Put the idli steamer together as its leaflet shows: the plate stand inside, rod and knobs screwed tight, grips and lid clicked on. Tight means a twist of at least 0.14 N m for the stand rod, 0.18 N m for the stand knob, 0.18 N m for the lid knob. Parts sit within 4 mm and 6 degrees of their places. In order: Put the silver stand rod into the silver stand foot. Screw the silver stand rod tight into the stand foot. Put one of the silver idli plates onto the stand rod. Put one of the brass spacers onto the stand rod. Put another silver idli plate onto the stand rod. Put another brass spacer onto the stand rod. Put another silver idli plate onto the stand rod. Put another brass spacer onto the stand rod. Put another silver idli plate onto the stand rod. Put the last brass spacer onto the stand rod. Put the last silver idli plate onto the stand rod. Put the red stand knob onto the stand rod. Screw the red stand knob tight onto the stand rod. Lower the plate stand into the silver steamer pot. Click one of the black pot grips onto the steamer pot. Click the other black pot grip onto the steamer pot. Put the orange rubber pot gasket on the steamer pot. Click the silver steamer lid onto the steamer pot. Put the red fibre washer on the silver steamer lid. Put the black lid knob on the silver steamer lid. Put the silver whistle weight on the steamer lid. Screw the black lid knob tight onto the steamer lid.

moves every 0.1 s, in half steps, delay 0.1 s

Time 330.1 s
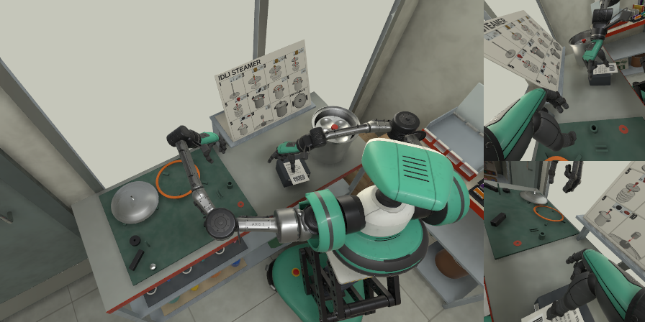C557 R542784422490597478409500542067t515491624i515602625m506543574r490540566l478539560e654734435 L470759417519597485436501423046t515484624i524423625m506423625r490459566l479461559e483729338

L453596483
L475596493
L488576497
L496550498
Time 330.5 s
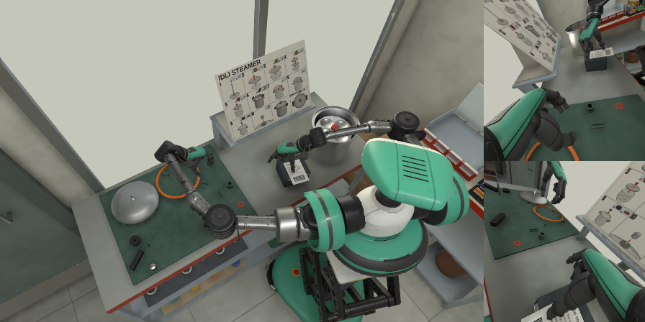C557 R542784422490597478409500542067t515491624i515602625m506543574r490540566l478539560e654734435 L461776414520596483435500424046t515484624i524423625m506423625r490459566l479461559e483731340

L501524498
L501508498
hold
hold
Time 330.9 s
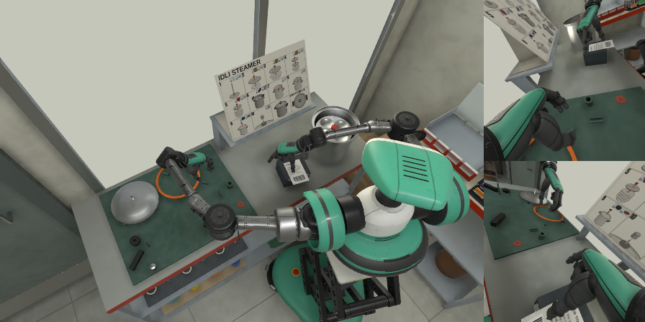C557 R542784422490597478409500542067t515491624i515602625m506543574r490540566l478539560e654734435 L461783413520597483435500424046t515484624i524423625m506423625r490459566l479461559e483732340

hold
hold
L502500501
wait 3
L500498500 B500502502
B499507506
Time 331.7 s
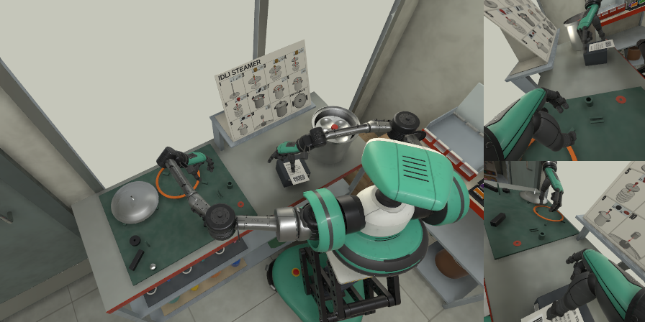C557 R541784422490597478409500542067t515491624i515602625m506543574r490540566l478539560e654734435 L461783413520597483435500424046t515484624i524423625m506423625r490459566l479461559e483732340

B497515512
B495524519
B494532525
B493537530
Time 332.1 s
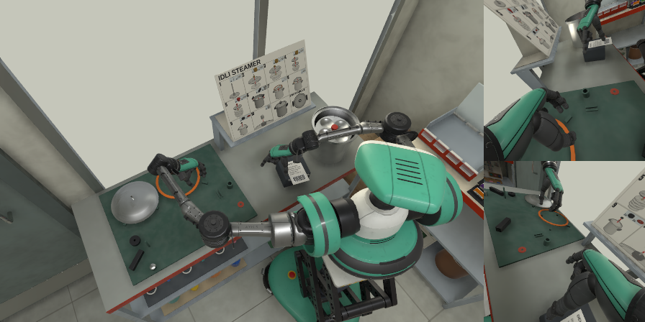C557 R531784416490597478408499538067t515491624i515602625m506543574r490540566l478539560e646734434 L451783404520597484438499421046t515484624i524423625m506423625r490459566l479461559e477732333

B492542534
B491545537
B490547539
B490548540
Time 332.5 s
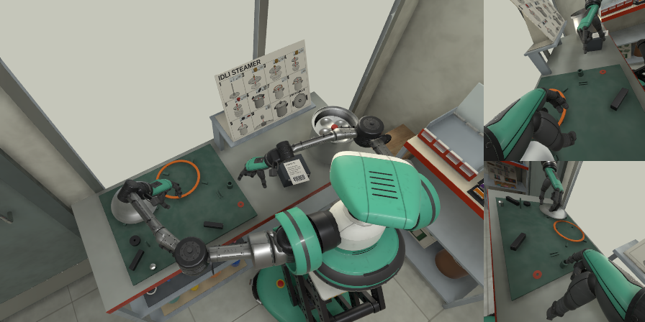C557 R503784397493597477404500527067t515491624i515602625m506543574r490540566l478539560e612734428 L425783376522597486448500414046t515484624i524423625m506423625r490459566l479461559e459732306

B490547538
B491544536
B492540533
B494535528
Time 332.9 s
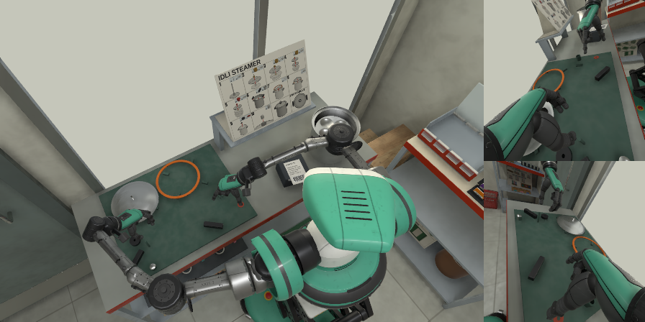C557 R480784377496597476401500516067t515491624i515602625m506543574r490540566l478539560e585734419 L404783347524597489458500409046t515484624i524423625m506423625r490459566l479461559e446732282

B495528522
B496520516
B497512510
hold
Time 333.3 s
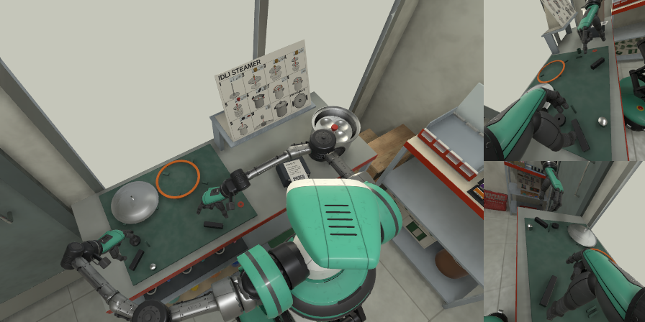C557 R469784366497597476401500511067t515491624i515602625m506543574r490540566l478539560e573734414 L395783332524597490462500407046t515484624i524423625m506423625r490459566l479461559e440732270

L505496504
hold
hold
hold
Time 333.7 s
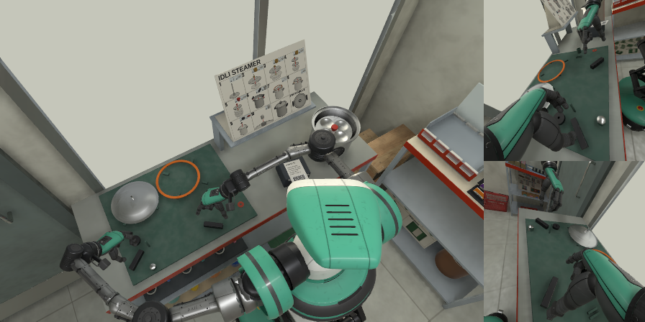C557 R470784366497597476401500511067t515491624i515602625m506543574r490540566l478539560e573734414 L396783333524597490462500407046t515484624i524423625m506423625r490459566l479461559e440732270

hold
hold
hold
Li500499501
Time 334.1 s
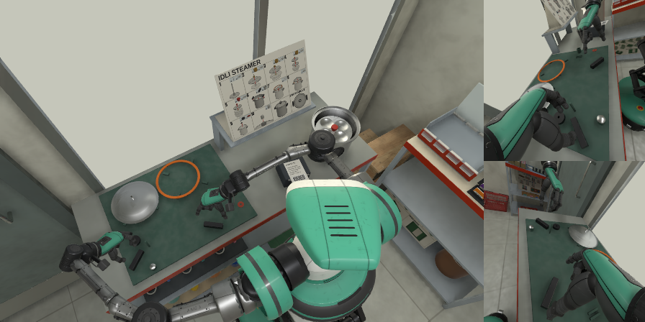C557 R470784366497597476401500511067t515491624i515602625m506543574r490540566l478539560e573734414 L396783332524597490462500407046t515484624i524423625m506423625r490459566l479461559e440732270

Lt500505501i499493502m500507497
Lt500514502i496483502m499525482
Lt500522500i495478499m499529466
Lt500522498i494481497m500523456
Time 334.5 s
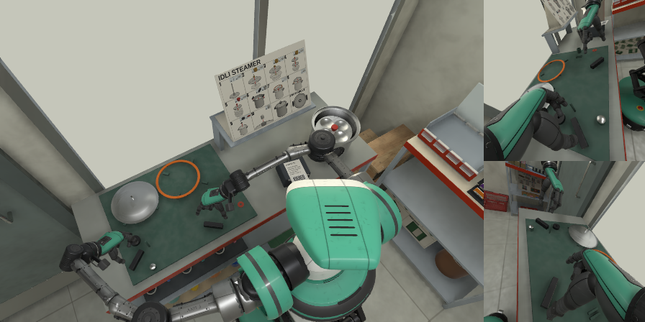C557 R470784366497597476401500511067t515491624i515602625m506543574r490540566l478539560e573734414 L396783332524597490462500407053t515494626i522409627m505441613r490459566l479461559e440732270

Li495489497m501510472
Lm501501487
Lm501500495
Li499500500
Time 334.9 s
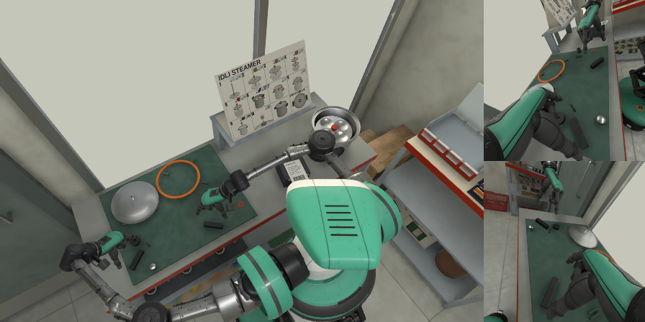C557 R470784366497597476401500511067t515491624i515602625m506543574r490540566l478539560e573734414 L396783332524597490462500407071t515512623i516395624m506456577r490459566l479461559e440732270

R500506500 L500506500
R503522499 L503524499
R503542499 L503544499
R503556499498500499500 L503560499499500497500
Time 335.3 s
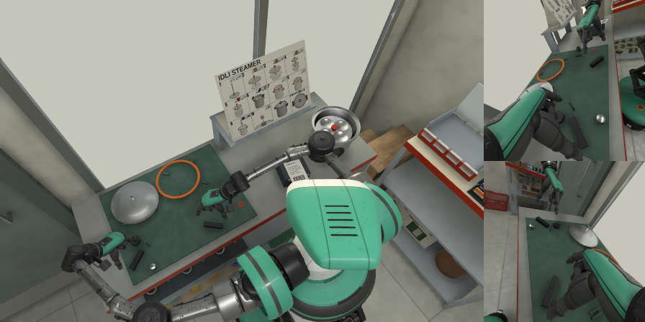C557 R470787366497597476401500511067t515491624i515602625m506543574r490540566l478539560e573735414 L396787332524597490462500407071t515512623i515395624m507457574r490459566l479461559e440732270

R501556498 L503560499
R501544498 L501548498
R501528498 L501530498
R503512499 L501512498
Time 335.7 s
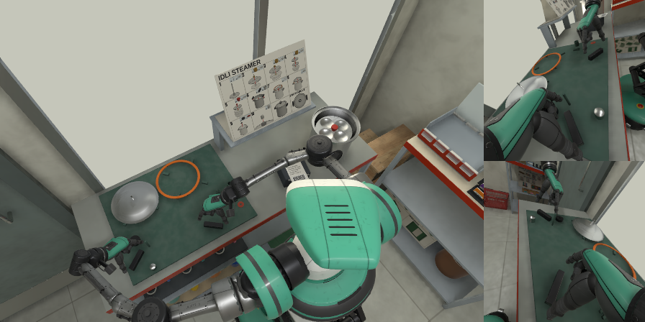C557 R470797366497597475401500511067t515491624i515602625m506543574r490540566l478539560e573741413 L396798332525596489462500407071t515512623i515395624m507457574r490459566l479461559e440735272

hold
hold
R500500500 L502500501
hold
hold
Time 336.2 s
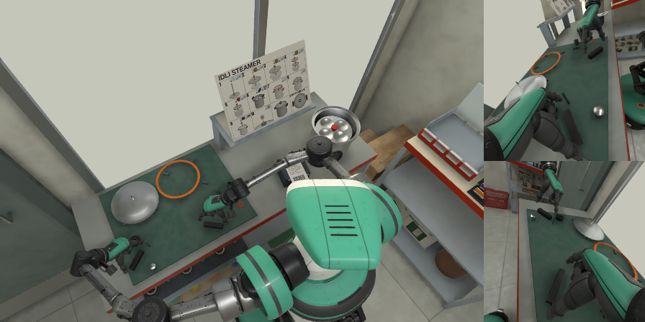C557 R470798366497597475401500511067t515491624i515602625m506543574r490540566l478539560e573742413 L396799332525596490462500407071t515512623i515395624m507457574r490459566l479461559e440735272

hold
R500516500e498502499 L500516500
R497534501e497512497 L501534498
R497542501499502502500e498520495 L500540500
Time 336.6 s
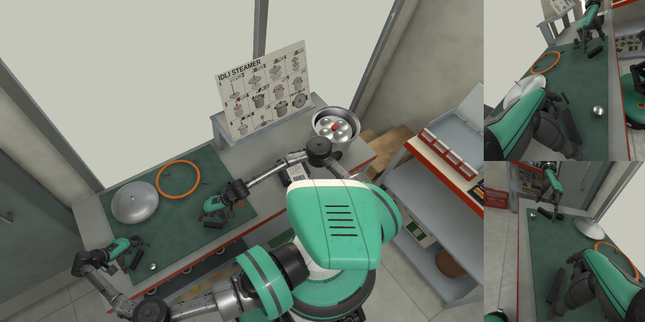C557 R470802366497597475401500511067t515491624i515602625m506543574r490540566l478539560e572743413 L397802332525596490462500407071t515512623i515395624m507457574r490459566l479461559e439736272

R500536500 L500534500502500501500
R502520501500500500500 L500520500
L501506498
hold
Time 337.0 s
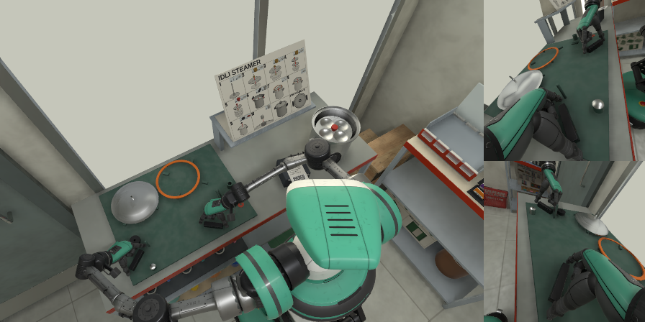C557 R470807366497597475401500511067t515491624i515602625m506543574r490540566l478539560e572745412 L396807332525596490462500407071t515512623i515395624m507457574r490459566l479461559e439737274

hold
Rt500503501i500494501 Lt500493502i500503501
Rt500509501i500489501 Lt500487502i500508502
Rt500512500i500486495 Lt500485500i500511501
Rt500509499i500489492 Lt500489497i500512499
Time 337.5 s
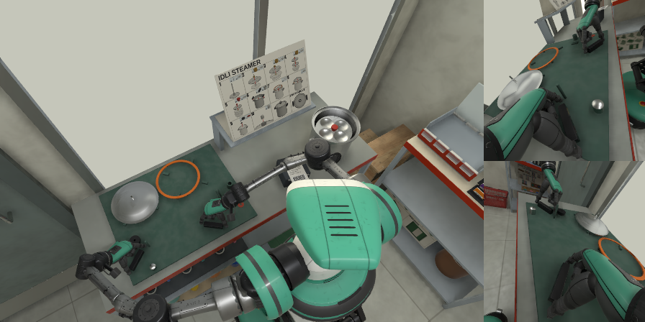C557 R470807366497597475401500512060t515495625i515596626m506543574r490540566l478539560e572745412 L396807332525596490462500407063t515506625i515398625m507457574r490459566l479461559e439737274

Rt500503499i500496499 Lt500492492i500511493
Rt500507502i501492506m500500499r500500499l501500499 Lt501493498i500505500
Rt500515502i501484505m500500497r500500497l501500497 Lt500489503i501511504m500500497r500500498l500500498
Rt501521502i502477501 Lt500481505i501520505r500500497
